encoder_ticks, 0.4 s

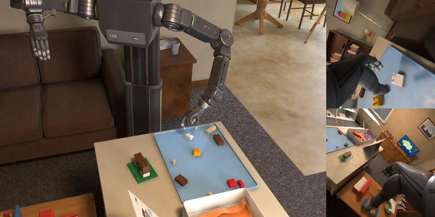R joints 116 75 -98 125 -83 64 -165, 440 -225 481, 0 0 -100, 79 61 0, 81, tips 13 -10 103, 18 89 104, 3 90 105, -11 90 102, -24 88 86. L joints -53 46 13 105 108 -35 -112, 243 359 71, 32 2 -95, -43 89 -13, 47, tips 13 -10 104, 20 -69 105, 6 -69 105, -8 -33 55, -18 -33 50. Torso joints 890. Base. Camera 1500 554 1054, -80 -21 -57, -26 96 1
3370,2899,932,3471,1098,2778,170,81,13,-10,103,18,89,104,3,90,105,-11,90,102,-24,88,86,1448,2576,2195,3239,3276,1651,769,47,13,-10,104,20,-69,105,6,-69,105,-8,-33,55,-18,-33,50,890,0,0,2048

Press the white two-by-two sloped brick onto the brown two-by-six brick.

3371,2899,932,3470,1099,2779,170,81,13,-10,103,18,89,104,3,89,105,-11,90,102,-24,88,86,1404,2551,2186,3283,3245,1819,958,47,13,-9,104,20,-69,105,6,-70,105,-8,-33,55,-17,-33,49,890,0,0,2048
